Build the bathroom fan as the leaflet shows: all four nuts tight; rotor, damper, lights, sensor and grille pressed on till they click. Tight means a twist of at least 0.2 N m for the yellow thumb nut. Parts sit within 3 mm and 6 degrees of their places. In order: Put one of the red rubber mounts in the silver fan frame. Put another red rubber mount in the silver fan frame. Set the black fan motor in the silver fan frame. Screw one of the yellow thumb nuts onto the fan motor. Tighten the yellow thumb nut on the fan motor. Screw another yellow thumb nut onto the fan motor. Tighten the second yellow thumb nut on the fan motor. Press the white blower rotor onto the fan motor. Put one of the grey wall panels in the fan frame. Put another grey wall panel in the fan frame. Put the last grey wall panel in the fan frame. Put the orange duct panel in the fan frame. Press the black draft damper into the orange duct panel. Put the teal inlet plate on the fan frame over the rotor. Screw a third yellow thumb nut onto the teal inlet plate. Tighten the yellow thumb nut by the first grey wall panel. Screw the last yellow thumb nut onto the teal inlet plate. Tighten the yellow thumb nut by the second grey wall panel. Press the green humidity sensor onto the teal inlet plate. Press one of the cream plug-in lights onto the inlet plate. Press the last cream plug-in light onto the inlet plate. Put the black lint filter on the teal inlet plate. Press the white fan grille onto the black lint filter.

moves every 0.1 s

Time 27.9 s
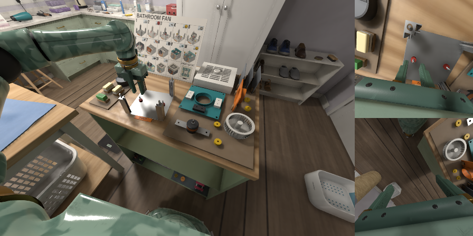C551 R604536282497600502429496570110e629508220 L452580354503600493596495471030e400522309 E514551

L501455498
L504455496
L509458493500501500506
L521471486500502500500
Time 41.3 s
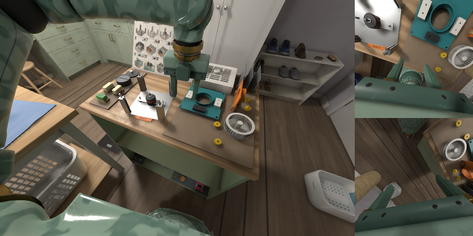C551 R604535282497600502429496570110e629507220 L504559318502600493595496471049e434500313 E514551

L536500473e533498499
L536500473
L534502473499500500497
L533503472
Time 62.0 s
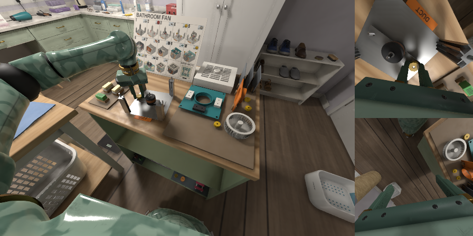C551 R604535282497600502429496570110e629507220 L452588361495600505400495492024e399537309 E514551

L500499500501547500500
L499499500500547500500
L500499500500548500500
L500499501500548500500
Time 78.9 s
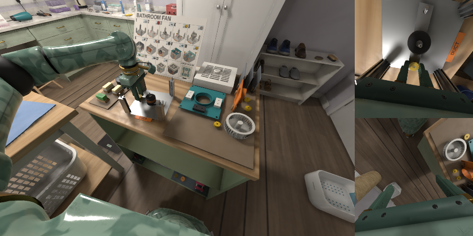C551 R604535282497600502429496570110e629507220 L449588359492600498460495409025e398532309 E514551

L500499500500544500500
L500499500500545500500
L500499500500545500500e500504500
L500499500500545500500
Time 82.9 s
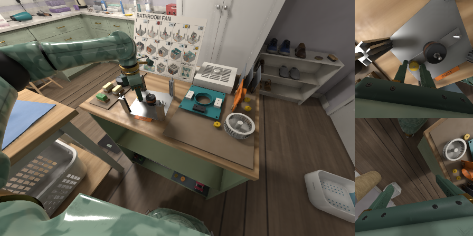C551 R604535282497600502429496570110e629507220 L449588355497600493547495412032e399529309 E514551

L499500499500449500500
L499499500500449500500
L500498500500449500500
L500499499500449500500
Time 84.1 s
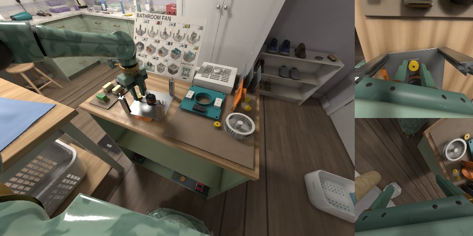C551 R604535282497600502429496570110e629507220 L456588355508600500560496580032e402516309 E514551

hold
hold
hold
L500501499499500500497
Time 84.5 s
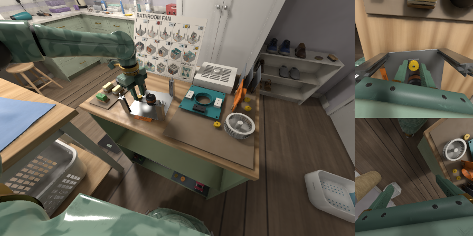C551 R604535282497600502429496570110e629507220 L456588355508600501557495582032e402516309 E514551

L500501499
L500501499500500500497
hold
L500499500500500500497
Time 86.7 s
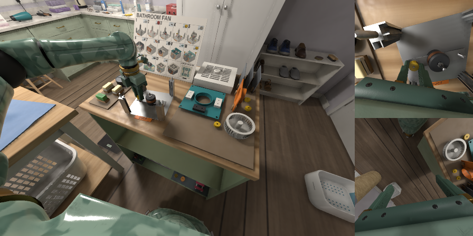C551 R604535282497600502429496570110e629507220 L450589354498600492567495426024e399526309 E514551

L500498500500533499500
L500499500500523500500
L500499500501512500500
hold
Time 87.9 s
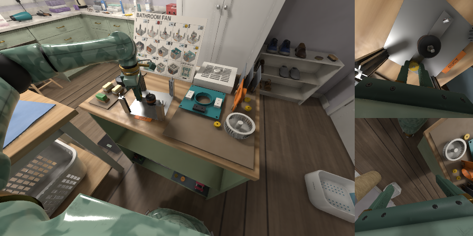C551 R604535282497600502429496570110e629507220 L448589357494600495504495400024e399530309 E514551

L500499500500543500500
L500499500500543499500
L500499500500543499500
L500499500500543500500e499504500
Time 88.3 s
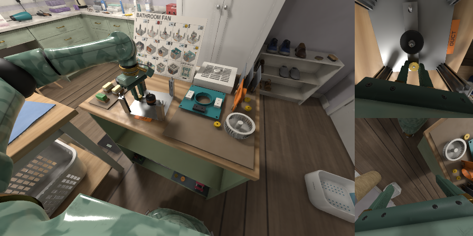C551 R604535282497600502429496570110e629507220 L449589359493600499445495417024e398534309 E514551

L500499500501543500500
L500499500501542500500
L500498500500543500500
L500499500500543500500
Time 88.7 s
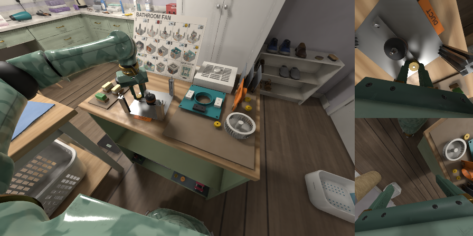C551 R603534281497600502429496570110e629507220 L451588361494600504404495473024e398536309 E514551

L500499500500543500500
L500499500501543500500
L499499500501543499500
L499499500500543500500
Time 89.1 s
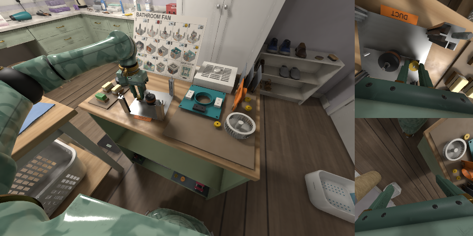C551 R603534281497600502429496570110e629507220 L454588361498600507406496535024e398539308 E514551

L499499500500543500500
L500499500500542500500
L500499500501541500500
L500499500500534500500e501503499
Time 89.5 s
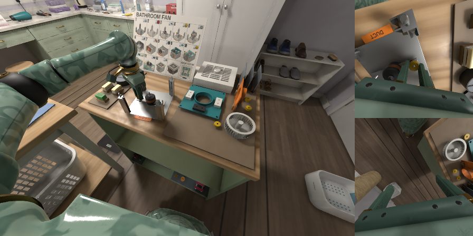C551 R603534281497600502429496570110e629507220 L456588359502600507442495582024e399543308 E514551

L499499500500525500500
L499499500500513500500
L499499500500505500500
hold
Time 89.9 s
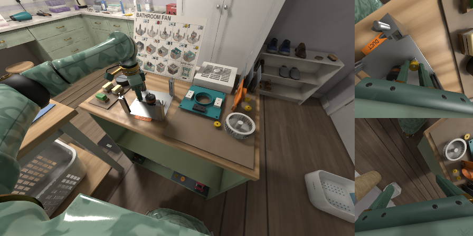C551 R604535282497600502429496570110e629507220 L456588359504600506458496591024e399544309 E514551

hold
L500499500501499500508
hold
hold
hold
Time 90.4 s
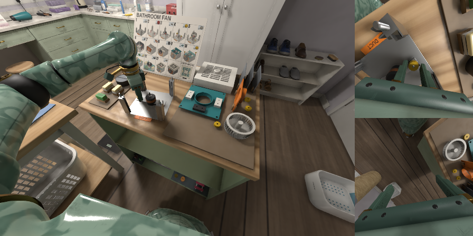C551 R604535282497600502429496570110e629507220 L456588359504600507457495590032e399544308 E514551

L500500499499498500500
L500499499500490500500
L500499500500479500500
L500499500500465500500
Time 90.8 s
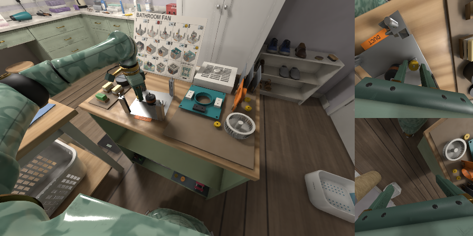C551 R604535282497600502429496570110e629507220 L456588359503600507448495586032e399543309 E514551

L500500499500454500500
L499499499500450500500
L499499499500449500500
L499499500500449500500
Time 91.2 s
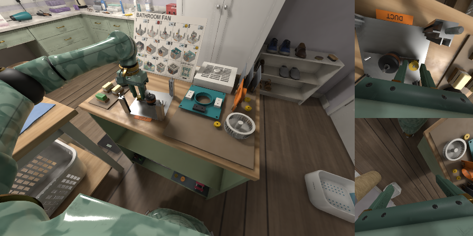C551 R604535282497600502429496570110e629507220 L454588361498600507407495536032e399539309 E514551

L500499500500449500500
L500499500500449500500
L500499499500449500500
L500499499500449500500
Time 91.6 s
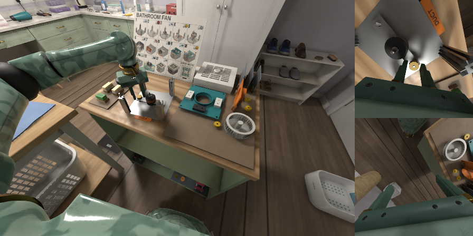C551 R604535282497600502429496570110e629507220 L450588361493600503411495455032e398536309 E514551

L500500499500449500500
L500500499500449500500
L500499500500449500500e501488500
L500499500500449500500
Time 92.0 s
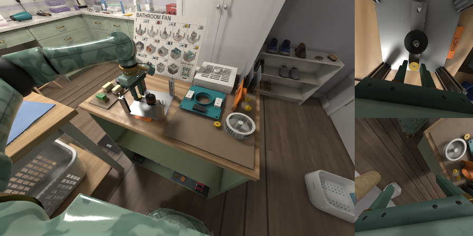C551 R604535282497600502429496570110e629507220 L448589358493600498466495406032e398532309 E514551

L500499500500449500500
L500500499500449500500
L500499500500449500500
L500499500500449500500
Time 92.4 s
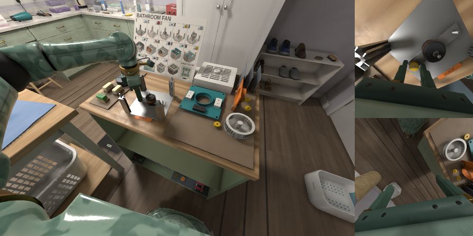C551 R604535282497600502429496570110e629507220 L449589355496600493539496408032e399529309 E514551

L500499500500449500500
L500499499500449500500
L500499499500449500500e501488500
L500499499500449500500
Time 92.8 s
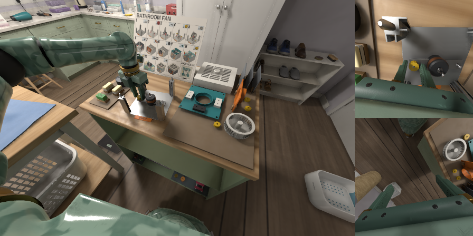C551 R604535282497600502429496570110e629508220 L451589353501600492587496451032e400525309 E514551

L500499500500449500500
L500499500500449499500
L500500499500449499500
L499500499500449500500
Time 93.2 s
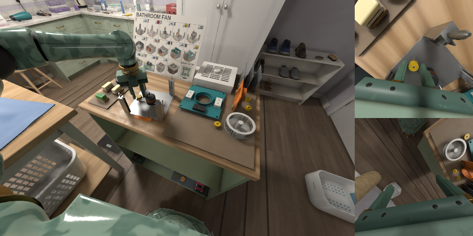C551 R603534281497600502429496570110e629507220 L454588353506600495597495523032e400520309 E514551

L500499500500451500500
L500499500500459500500e504490500
L500499499500470500500
L500499499500484500500
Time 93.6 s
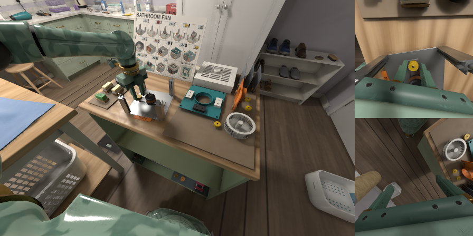C551 R604534281497600502429496570110e629507220 L456588355508600500560495580032e402516309 E514551

hold
hold
L500500500500500500497
hold
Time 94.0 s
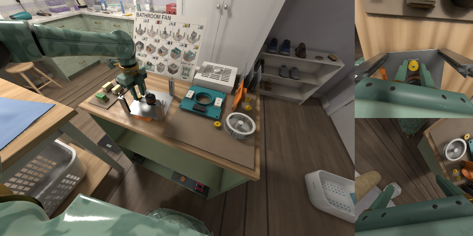C551 R604534281497600502429496570110e629507220 L456588355508600500557495582031e402516309 E514551

L499501499500500500497
hold
L500500500500500500497
hold
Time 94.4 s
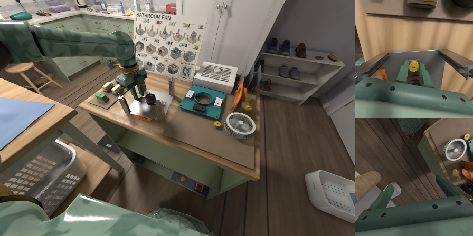C551 R604534281497600502429496570110e629507220 L456588355508600500556496582025e402516309 E514551

hold
hold
L500499500500509500500
L500499500500520500500
L500499500500532500500
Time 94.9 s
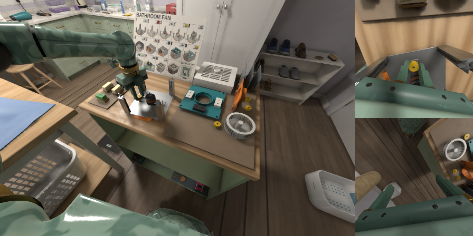C551 R604534281497600502429496570110e629507220 L456588354508600499567496574025e401517309 E514551

L500499499500540500500
L500499499500544500500
L501499499500544500500
L500499499500544500500e498506500
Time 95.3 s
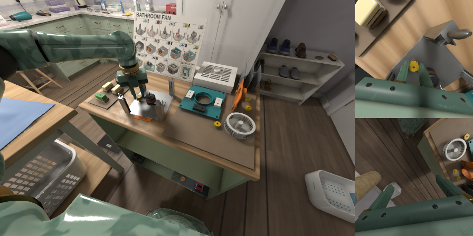C551 R604534281497600502429496570110e629507220 L453588353505600494599496514025e400521309 E514551

L500499499500544499500
L500499499500545500500
L500499499500545500500
L500499499500545500500
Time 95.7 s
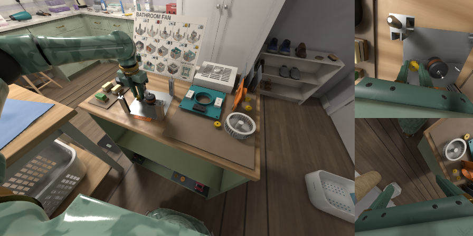C551 R603534281497600502429496570110e629507220 L451588353502600492591495458025e399524308 E514551

L500499499500545500500
L500499499500545500500
L500500499500545500500
L500499499500544500500e500505500
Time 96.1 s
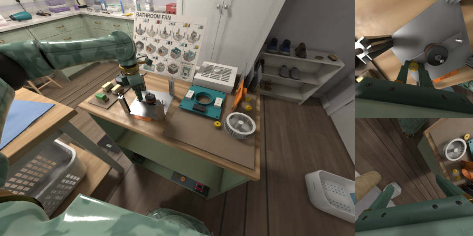C551 R603534281497600502429496570110e629507220 L449588355496600493539495408025e399528309 E514551

L500499500500543500500
L500499500500536500500
L499499500500525500500
L499499500500514500500
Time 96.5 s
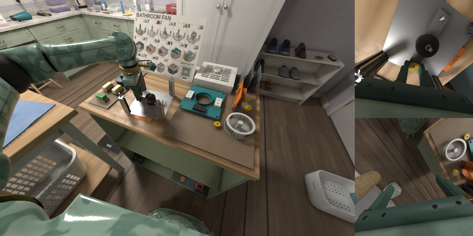C551 R604535282497600502429496570110e629507220 L448588357494600495494495400025e399530309 E514551

hold
hold
hold
L499499500500508500500
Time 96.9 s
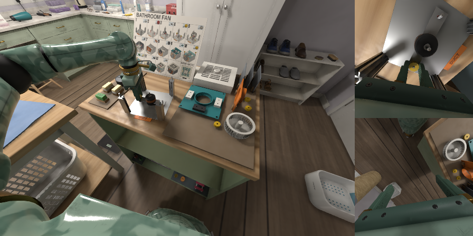C551 R604535282497600502429496570110e629507220 L448588357494600496490495401025e399531309 E514551

L499499500500519500500
L499499500501531500500
L500499500501539500500
L500499500500543500500
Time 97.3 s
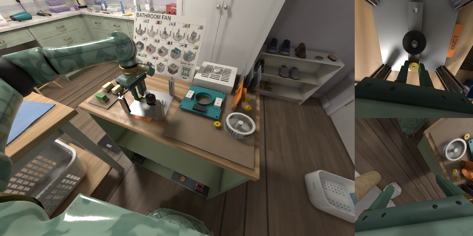C551 R604535282497600502429496570110e629507220 L449588359492600499446495416025e398533309 E514551

L500499500500545500500
L499499500500545500500
L499499500501545500500e500504500
L500499500501545500500
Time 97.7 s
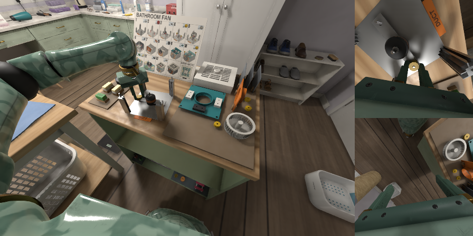C551 R604535282497600502429496570110e629507220 L451588361494600504406495467025e398536309 E514551

L500499500500544500500
L500498500500545500500
L500499499500544500500
L500499499500544500497
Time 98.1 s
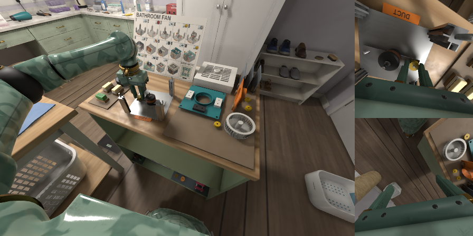C551 R604535282497600502429496570110e629507220 L454588361497600507405495531025e399539309 E514551

L499499499500545500500
L499499499500545499500
L499499499500544500500
L499499499500536500500
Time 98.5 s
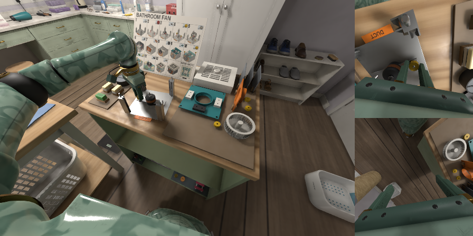C551 R604535282497600502429496570110e629507220 L456588359502600507442495581026e399543309 E514551

L500499500500526500507
L500500500500514500500
hold
L500500500500501500500
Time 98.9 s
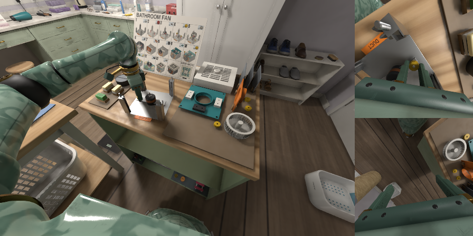C551 R604535282497600502429496570110e629507220 L456588359503600507457496590025e400544309 E514551

hold
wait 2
L499500500500500500515
L499500500500500500507
hold
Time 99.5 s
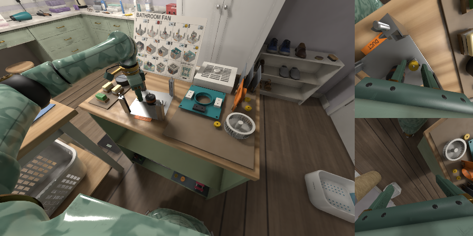C551 R604535282497600502429496570110e629507220 L456588359503600506457496590038e400544309 E514551

L500499499501500500497
L500499499501494500500
L500499499500484500500
L500500499500472500497
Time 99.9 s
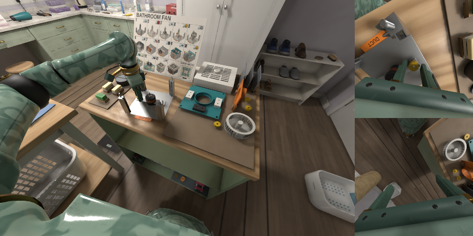C551 R604535282497600502429496570110e629507220 L456588359503600507448495585035e399543308 E514551

L500499500500460500500
L500499500500452500500
L500499500500449499500
L500499499500449500500
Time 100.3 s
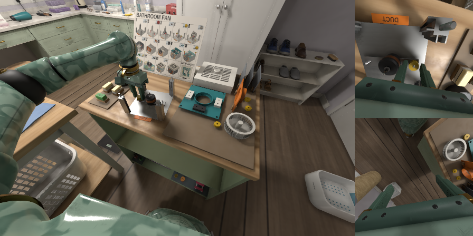C551 R604535282497600502429496570110e629507220 L454588361498600507407496536032e399540309 E514551

L500499499500449500500
L500499500500448500500
L500499500500449500500e499488500
L500500500500449500500
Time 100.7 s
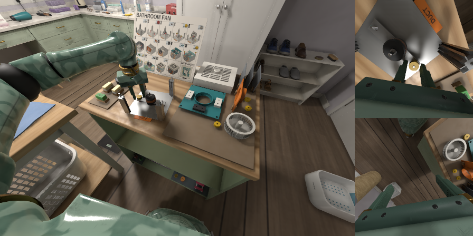C551 R604535282497600502429496570110e629507220 L451588361494600504404495472032e398536309 E514551

L500499499500449500500
L500499499500449500500
L500499499500449500500
L500500500500449500500
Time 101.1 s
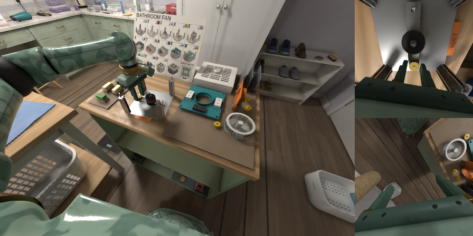C551 R604535282497600502429496570110e629507220 L449588359493600499457496410032e398532309 E514551

L500499500500449500500
L500499499500450500500
L500499499500449500500
L500499500500449500500e501488500
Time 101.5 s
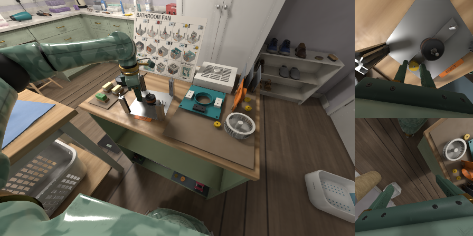C551 R604535282497600502429496570110e629507220 L449588355496600494530496405032e399529309 E514551

L499499500500449500500
L499499499500449500500
L500500499500449500500
L500500499500449500500
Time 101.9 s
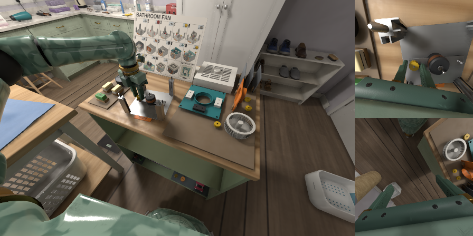C551 R604534281497600502429496570110e629507220 L450588353501600493587496451032e399524309 E514551

L500499499500449499500
L500499499500449499500
L500499500500449500500
L500500500500449500500e505487500
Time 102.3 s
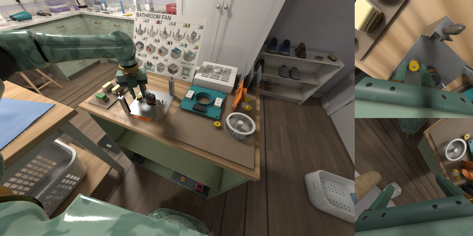C551 R604534281497600502429496570110e629507220 L454588353506600495597495523032e400521309 E514551

L500500499500449500500
L499499499500455500500
L499500499500465500500
L500499501500478500500
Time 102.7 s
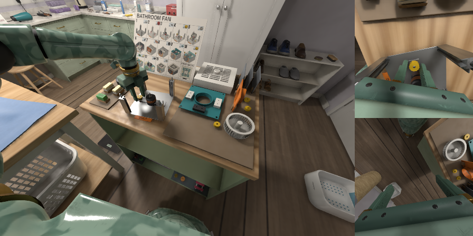C551 R604536282497600502429496570110e629508220 L456589355508600500564495577032e401517309 E514551

L500499500500490500500
hold
hold
hold
